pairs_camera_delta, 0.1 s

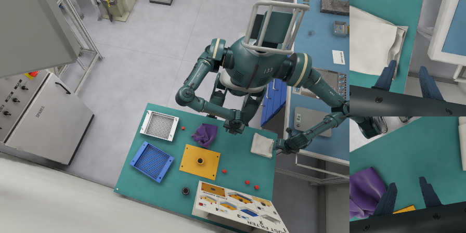R 350 93 1199, 10 42 90, 89 37 -27, 44. L 639 204 1186, 1 38 92, 94 30 -13, 44. Base. Camera 1251, -5 -40 -91

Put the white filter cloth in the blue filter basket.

R: position x=+62 y=+18 z=-10 rotation rx=-1.0 ry=-0.1 rz=-2.8 | L: position x=+11 y=+0 z=-29 rotation rx=-1.1 ry=+4.4 rz=+4.8
